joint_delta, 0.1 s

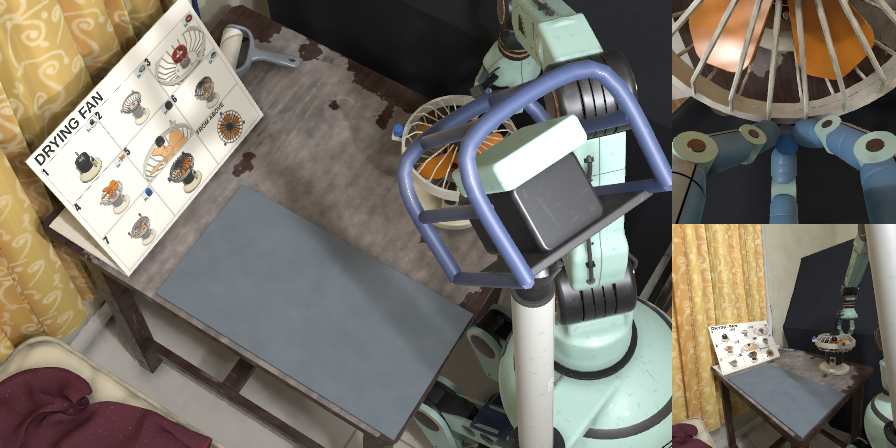R joints 40 0 119 9 53 -11, 280 -230 185, 0 0 -100, 83 -55 0, 11, tips 0 -12 146, 13 8 146, -11 6 146. Torso joints 155. Base. Camera -200 739 1664, 32 -35 -88, -76 -65 -2

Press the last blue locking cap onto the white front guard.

R500500500500499500512t500492500i506503500m493504500 B500500500
